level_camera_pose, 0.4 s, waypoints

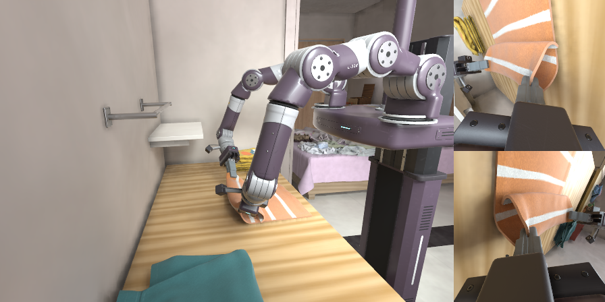R 14 362 939, 14 63 -77, 47 -72 -50, 3. L 51 363 689, -9 63 77, -30 72 -63, 3. Base. Camera 1212, -1 26 96, 100 3 0
R504591485514563423547428450003 L513591422491563577470572437003 B500500500

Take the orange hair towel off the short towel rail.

R498596484512563423550429450000 L508596421489564576468570437000
